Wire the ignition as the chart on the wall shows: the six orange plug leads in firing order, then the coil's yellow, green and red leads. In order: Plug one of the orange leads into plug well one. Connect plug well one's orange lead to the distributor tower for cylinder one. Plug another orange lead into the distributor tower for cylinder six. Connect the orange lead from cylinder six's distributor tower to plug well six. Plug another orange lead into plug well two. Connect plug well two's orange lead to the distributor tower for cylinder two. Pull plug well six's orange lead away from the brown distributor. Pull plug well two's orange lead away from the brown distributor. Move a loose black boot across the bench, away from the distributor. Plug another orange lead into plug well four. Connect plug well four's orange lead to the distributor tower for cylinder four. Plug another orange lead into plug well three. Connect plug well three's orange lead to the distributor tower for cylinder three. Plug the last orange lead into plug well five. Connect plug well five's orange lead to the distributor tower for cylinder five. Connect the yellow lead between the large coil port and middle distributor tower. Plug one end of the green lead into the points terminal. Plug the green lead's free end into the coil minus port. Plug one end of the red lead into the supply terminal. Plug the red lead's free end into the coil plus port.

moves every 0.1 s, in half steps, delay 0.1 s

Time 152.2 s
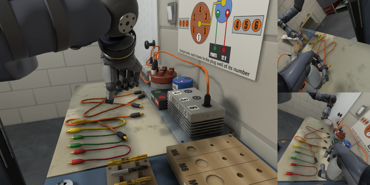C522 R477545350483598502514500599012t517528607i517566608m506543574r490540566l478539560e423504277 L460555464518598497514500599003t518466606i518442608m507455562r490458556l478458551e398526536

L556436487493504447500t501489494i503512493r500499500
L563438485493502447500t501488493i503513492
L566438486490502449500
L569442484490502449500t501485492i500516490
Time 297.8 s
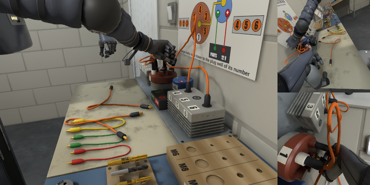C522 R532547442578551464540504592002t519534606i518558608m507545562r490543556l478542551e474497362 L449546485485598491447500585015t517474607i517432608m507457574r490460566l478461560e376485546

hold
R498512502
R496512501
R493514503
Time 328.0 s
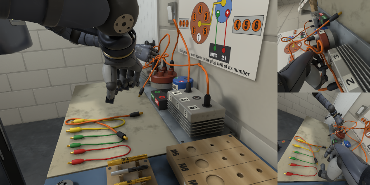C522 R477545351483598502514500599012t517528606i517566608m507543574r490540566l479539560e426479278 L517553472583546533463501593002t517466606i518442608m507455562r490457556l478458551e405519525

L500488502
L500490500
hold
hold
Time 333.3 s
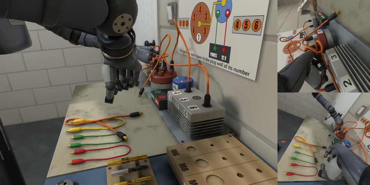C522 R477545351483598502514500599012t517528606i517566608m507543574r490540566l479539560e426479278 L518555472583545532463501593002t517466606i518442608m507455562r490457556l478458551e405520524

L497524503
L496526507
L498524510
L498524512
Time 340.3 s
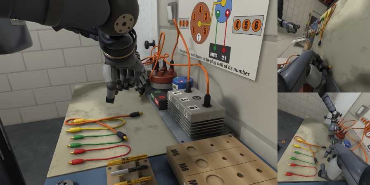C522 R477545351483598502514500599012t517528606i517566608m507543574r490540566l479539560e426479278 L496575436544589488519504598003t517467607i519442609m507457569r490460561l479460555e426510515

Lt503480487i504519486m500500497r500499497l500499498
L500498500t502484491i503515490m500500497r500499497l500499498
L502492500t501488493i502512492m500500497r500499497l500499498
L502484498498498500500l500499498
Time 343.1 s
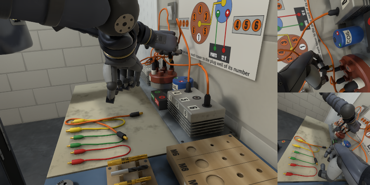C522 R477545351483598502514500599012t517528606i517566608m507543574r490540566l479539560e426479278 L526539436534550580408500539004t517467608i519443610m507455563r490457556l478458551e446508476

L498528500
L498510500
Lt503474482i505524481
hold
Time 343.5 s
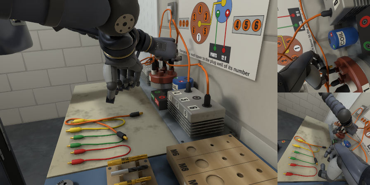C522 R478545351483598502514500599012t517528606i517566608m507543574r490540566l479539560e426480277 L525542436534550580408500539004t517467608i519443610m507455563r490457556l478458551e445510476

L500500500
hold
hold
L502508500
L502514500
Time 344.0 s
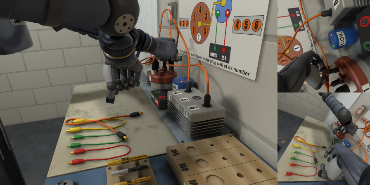C522 R477545351483598502514500599012t517528606i517566608m507543574r490540566l479539560e426480277 L526543436534550579408500540004t517467608i519443610m507455563r490457556l478458551e445510476

L502514500
L500510498
L500510500
L500512500
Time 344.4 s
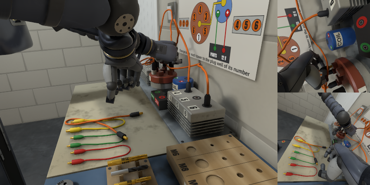C522 R477545351483598502514500599012t517528606i517566608m507543574r490540566l479539560e426480277 L526546436534550579408500540003t517467608i519443610m507455563r490457556l478458551e445511475

hold
hold
hold
L498508498
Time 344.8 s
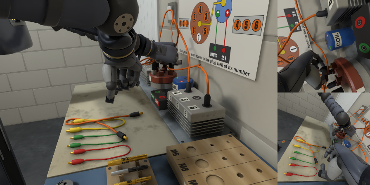C522 R477545351483598502514500599012t517528606i517566608m507543574r490540566l479539560e426480278 L526546436534550580408500540003t517467608i519443610m507455563r490457556l478458551e445511475

L497512497
L495514497
L495512497
L494514501
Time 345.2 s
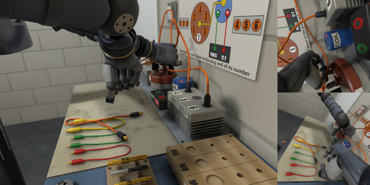C522 R477545351483598502514500599012t517528606i517566608m507543574r490540566l479539560e426480278 L526547436534550580408501539003t517467608i518443610m507455563r490457556l478458551e444512474

L493514503
L495516503
L497516503
L498518502
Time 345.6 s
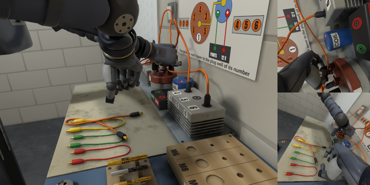C522 R477545351483598502514500599012t517528606i517566608m507543574r490540566l479539560e426480277 L525548436535550579408501540003t517467608i518442610m507455563r490457556l478458551e444512475

L498520500
L496522499
L494518499
L491518502
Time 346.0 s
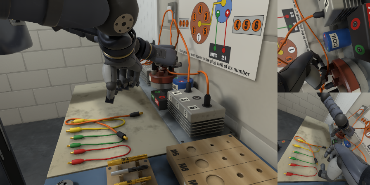C522 R477545351483598502514500599012t517528606i517566608m507543574r490540566l479539560e426480278 L525549436535550580408501539003t517467608i518442610m507455563r490457556l478458551e444513474

L493518505
L495518505
L497518503
hold
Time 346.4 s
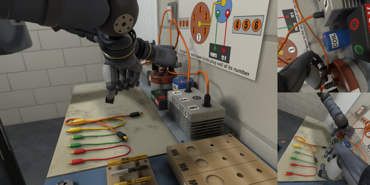C522 R477545351483598502514500599012t517528606i517566608m507543574r490540566l479539560e426480277 L525549436535550579408502540003t516466607i518442610m507455563r490457556l478458551e444513475

hold
hold
L497510503t504477485i505523483m500500501l500500501
L497504503t503487493i503512491m500501505r500500503l500500503
L497502503t501500498i500497496m500499507r500504506l501502506
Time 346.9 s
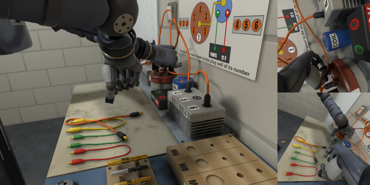C522 R477545351483598502514500599012t517528606i517566608m507543574r490540566l479539560e426480278 L525549436535550579408501540003t517466608i519442610m507455564r490457557l478458552e444513475

L494502501t500506500i498492497m500501509r500503508l501502507
L490490488t500508501i496492498m500501507l500501503
L489476475t500507501i498494500r500499503l500500502
L486462462t500504500i499498501r500500502l500500501
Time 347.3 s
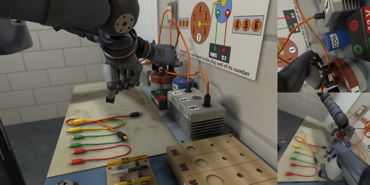C522 R477545351483598502514500599012t517528606i517566608m507543574r490540566l479539560e426480278 L524547434534550579408500540013t517473607i517433607m507456574r490460565l478460558e444512473

L481454453t500502499i500501501e512478472
L477444446t500500499
L477442446t500498500i500501500l501501501e516468465
L485460464t500498500e513474476
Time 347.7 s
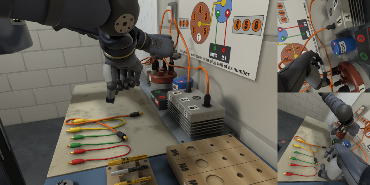C522 R477545351483598502514500599012t517528606i517566608m507543574r490540566l479539560e426479278 L519535423534550579408500540014t517474606i517434608m507456574r490460566l478461559e447507467

hold
hold
hold
L480504488489516506500e498500528
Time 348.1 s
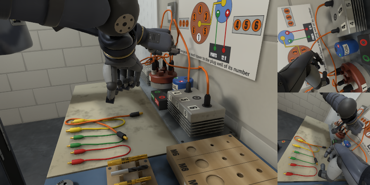C522 R478545351483598502514500599012t517528606i517566608m507543574r490540566l479539560e426480277 L519533421534550579408500540013t517473606i517434608m507456574r490460566l479461560e448506466

L459506471477532513500e499494555
L450508467474538517500e495498562
L450508467473538519500e488510557
L452510465473538521500e485514550
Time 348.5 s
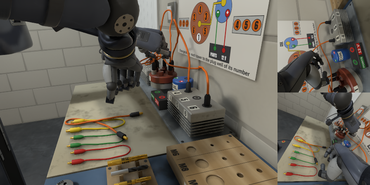C522 R477545351483598502514500599012t517528606i517566608m507543574r490540566l479539560e426480277 L509536413546567558422499562013t517473606i517434608m507456574r490460566l479461560e447506477

L455514464475538521500e485514544
L454524466479536522500
L456536466480536524500
L460550467482534525500
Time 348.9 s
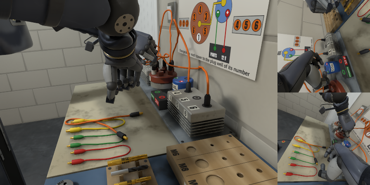C522 R477545351483598502514500599012t517528606i517566608m507543574r490540566l479539560e426480277 L500541405546582533442500581013t517473606i517434608m507456574r490460566l479461560e443510485

L462564467482530525500
L464574470484528525500
L467578473486526526500
L474578478489524522500
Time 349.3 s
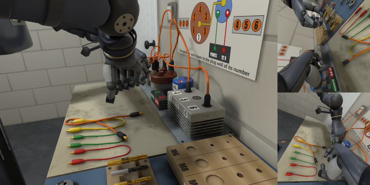C522 R477545351483598502514500599012t517528606i517566608m507543574r490540566l479539560e426480277 L491557397535593515461500592013t517473606i517434608m507456574r490460566l479461560e439516487

L479578483490522518500
L488576489488518516500
L493570494489514512500e490514498
L497542497
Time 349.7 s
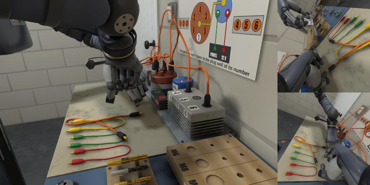C522 R477545351483598502514500599012t517528606i517566608m507543574r490540566l479539560e426480277 L488574394524597504474503596013t517473606i517434608m507456574r490460566l479461560e436520487

L498514500498502502500
hold
hold
hold
hold
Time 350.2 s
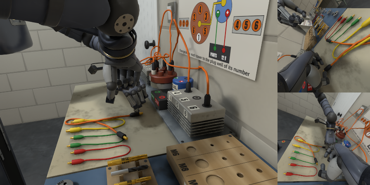C522 R477545351483598502514500599012t517528606i517566608m507543574r490540566l479539560e426479278 L488575394524597502474504597013t517473606i517434608m507456574r490460566l479461560e436521487

L500512498499504504500
L499522496498506508500
L498526498499504506500
L498524500
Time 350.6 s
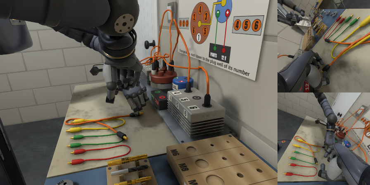C522 R477545351483598502514500599012t517528606i517566608m507543574r490540566l479539560e426479278 L488579393520598501477504597013t517473606i517434608m507456574r490460566l479461560e436521485

L498514500
hold
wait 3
Lt500496500i500505500
hold
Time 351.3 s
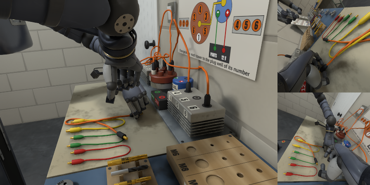C522 R477545351483598502514500599012t517528606i517566608m507543574r490540566l479539560e426479278 L487581393520598501477504597012t517472606i517434608m507456574r490460566l479461560e436522485

Lt500496500i500505500
Li501505500
Lt500498500i501505500
Lt500498500i500500499
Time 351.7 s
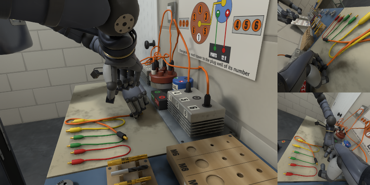C522 R477545351483598502514500599012t517528606i517566608m507543574r490540566l479539560e426479278 L487581393520598501477504597005t517468607i518440608m507456574r490460566l479461560e436522485

Lt501494496i501508495m500500499r500500499l500500499
L500502502t502485491i503515490m500500497r500500497l500500497
Lt503479487i505521486
L500500500m500500497r500500497l501500497
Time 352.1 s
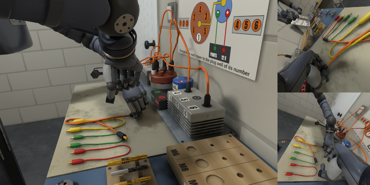C522 R477545351483598502514500599012t517528606i517566608m507543574r490540566l479539560e426479278 L487581393520598501477504597004t518467606i518441607m507456572r490460564l479461558e436522485

Lt503477486i505522486m500500497r500500497
L500498500t502477485m500500497r500500497l501499498
L500494500m500500497r500500497l500499498
L500484500
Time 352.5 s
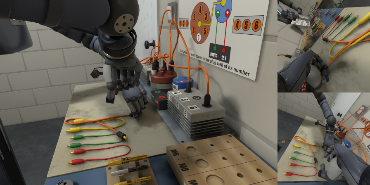C522 R477545351483598502514500599012t517528606i517566608m507543574r490540566l479539560e426480278 L487581393520598501477504597003t518468607i518442608m507456568r490460561l479460555e436522485

L498472500t502476483m500500497r500499497l500500498
L494460501
L490448500i505521484m500500497l500499498
L486438499
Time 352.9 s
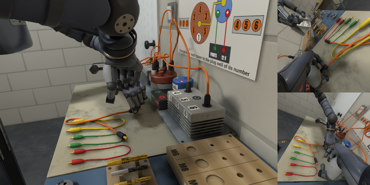C522 R477545351483598502514500599012t517528606i517566608m507543574r490540566l479539560e426479278 L487574393520598501477504597003t518467608i518442608m507456565r490459558l479460552e437519487

L482430498m500499498r499499499
L480424498
L480424498
L482440500r500498499l500499499e514470509
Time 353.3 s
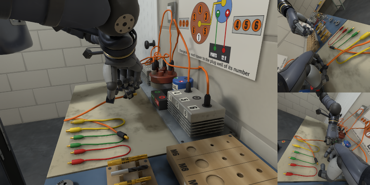C522 R477545351483598502514500599012t517528606i517566608m507543574r490540566l479539560e426479278 L483558393521598501477504597004t519467608i518442608m507455563r490459557l478459551e439514490

L490470500
hold
hold
hold
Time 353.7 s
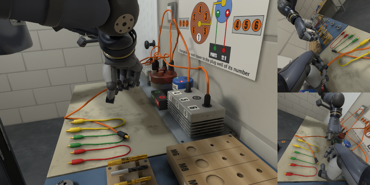C522 R477545351483598502514500599012t517528606i517566608m507543574r490540566l479539560e426480277 L481553393520598501477504597004t519467608i518442608m507455563r490457556l478458551e441511491

hold
hold
hold
L500498500
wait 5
L498496502
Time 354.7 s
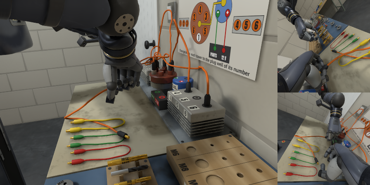C522 R477545351483598502514500599012t517528606i517566608m507543574r490540566l479539560e426480277 L481553393520598501477504597003t519467608i518442608m507455563r490457556l478458551e441511491

L494492507500498500500
L490490516500492500500
L482494527502486500500
L470500543502480500500
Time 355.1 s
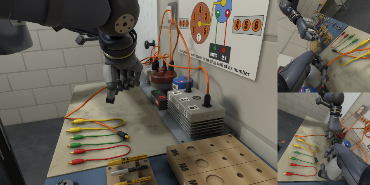C522 R478545351483598502514500599012t517528606i517566608m507543574r490540566l479539560e426480277 L479551396520598503472503596003t519467608i518442608m507455563r490457556l478458551e439511494

L463506558502474500500
L457512567504470501500
L452516570504466501500
L452518572504466499500
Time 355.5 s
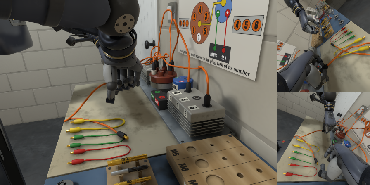C522 R477545351483598502514500599012t517528606i517566608m507543574r490540566l479539560e426480277 L470553410519598509451502587003t519467607i518442608m507455563r490457556l478458551e431516504

L454520572504466499500
L458526571504466499500
L460532571504466499500
L462534572502464500500
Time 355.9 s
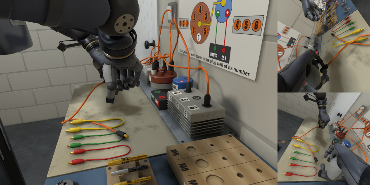C522 R477545351483598502514500599012t517528606i517566608m507543574r490540566l479539560e426480277 L460559426517597516430501572003t519467607i518442608m507455563r490457556l478458551e418521514

L464536572502464500500e438512540
L466538574504466499500e439506538
L466538573504466499500e435506535
L467536569502468498500t500477483i505522485e438504530
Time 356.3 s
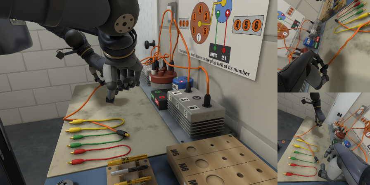C522 R477545351483598502514500599012t517528606i517566608m507543574r490540566l479539560e426479278 L452567442512597521414500551003t519467607i518442608m507455563r490457556l478458551e404523523

L468536563502470498500
L475536550502476500500
L482532537502482500500
L489530524502488500500
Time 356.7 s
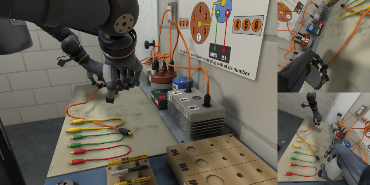C522 R477545351483598502514500599012t517528606i517566608m507543574r490540566l479539560e426480278 L447573453509597524406500535003t518467607i518442609m507455563r490457556l478458551e395523527

L494530511
L497528503
L500524502
L500514500
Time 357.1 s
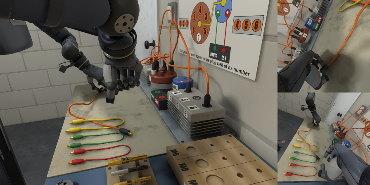C522 R477545351483598502514500599012t517528606i517566608m507543574r490540566l479539560e426480278 L446580455508597525405500532003t518467607i518442609m507455563r490457556l478458551e391525527

L498504500
hold
hold
Lt501488493i503513493
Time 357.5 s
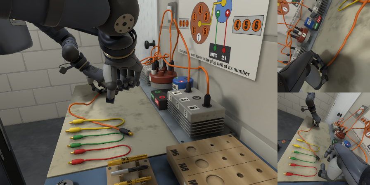C522 R477545351483598502514500599012t517528606i517566608m507543574r490540566l479539560e426480278 L446580455508597524405500532003t517466607i518441609m507455563r490457556l478458551e391525527

Lt501500500i500501500
Lt500502500i498499500
Lt500504501i497497500
L500502500t500504500i499496500
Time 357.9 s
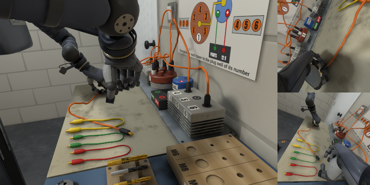C522 R477545351483598502514500599012t517528606i517566608m507543574r490540566l479539560e426480278 L446581455508597524405500532006t517468607i518440609m507455563r490457556l478458551e391525527

Lt500507500i499491499m500501503r500501502l500501501
Lt500507499i499492498m500501507r500500504l501503503
Lt500503499m500502507r500501504l500501504
Li500499499m499500506r500502506l500501503
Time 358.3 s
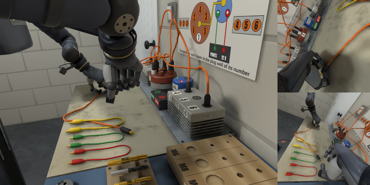C522 R477545351483598502514500599012t517528606i517566608m507543574r490540566l479539560e426480278 L446581455508597525405500532017t517476606i517431608m507457569r490458559l478460553e391525527

Lm499500505r500502505l501501505
Lt500499500r500501504
Ll501500504
L500488500r500500502l500500502
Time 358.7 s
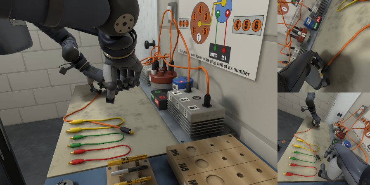C522 R477545351483598502514500599012t517528606i517566608m507543574r490540566l479539560e426480278 L446581455508597525405500532016t517475606i517431607m506457574r490460565l479461559e391525527

L500470500500498500500r500500501
L500448500e515484507
L500432500e521480508
L500442500
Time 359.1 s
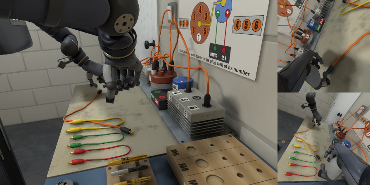C522 R477545351483598502514500599012t517528606i517566608m507543574r490540566l479539560e426479278 L446570455508597524405500531015t517474606i517431607m506457574r490460566l479461560e393522528

L498472500
hold
hold
hold
R482520537500492502500t500501500i500499500 L503470525491516504500
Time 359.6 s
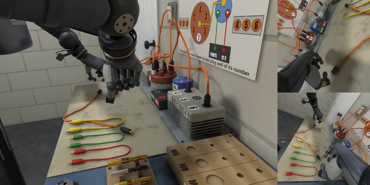C522 R477545351483598502514500599012t517528606i517566608m507543574r490540566l479539560e426480278 L446567455508597525405500531015t517474606i517431607m506457574r490460566l479461560e394522528

R462542574501482504500t501506498i501494498m500500499r500501498l500500499 L510440549484530507500
R454548592501478506500t500503500i500497500m499500500r500501500l499500500 L529428565479536510500
R456548591499480506500t501505498i501495498m500500499r500500499l500500499e562530538 L543430568479536512500
R455550587501480506500t501512495i502489495m500500497r500500497l500500498e561530542 L520436561479536512500
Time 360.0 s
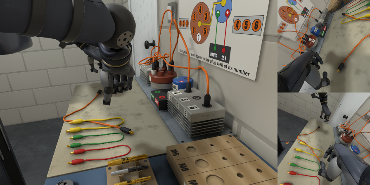C522 R470553366479598500501500600006t517532606i518562607m506543574r490541566l478539559e437486284 L450555465506599513414498551015t517474606i517431607m506457574r490460566l479461560e385499542

R459552579501480504500t500499500i500499500m500500501r500500501l501500500 L489450551479536514500
R463556568501482504500t501504499i501495499m500500499r500500499l500500499 L483468552481536514500
R470558555503486505500t500494503i499506503m500500502r500500502l500500502 L494482558480536516500
R481564539505488503500t499496502 L506492560482538519500
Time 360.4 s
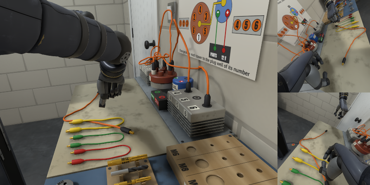C522 R462564380475597497488500599000t518536604i519557606m506543573r490540565l479539558e446492292 L449547475498600500428499570015t517474606i517431607m506457574r490460566l479461560e375487546

R492566521506492501500i499505502 L511496555484536519500
R496544507504496501500 L507498532489524512500
hold
hold
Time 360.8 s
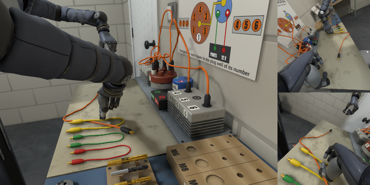C522 R459576386473596499482496598005t517532606i518561607m506543574r490540566l478539560e450500298 L450546485485598490447500585015t517474606i517431607m506457574r490460566l479461560e376487546

hold
hold
hold
R502500500
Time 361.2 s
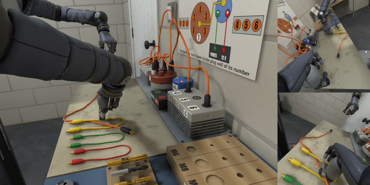C522 R459576386474596499482496598005t517532606i518561607m506543574r490540566l478539560e449500297 L449546485485598491447500585015t517474606i517431607m506457574r490460566l479461560e376487546

L502500498
R500500500
hold
L500500502
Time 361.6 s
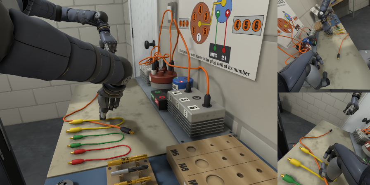C522 R459576386474596499482496598005t517532606i518561607m506543574r490540566l478539560e450500297 L450546485485598491447500585015t517474606i517431607m506457574r490460566l479461560e376487546

hold
R499508504
R498522510
R498530510
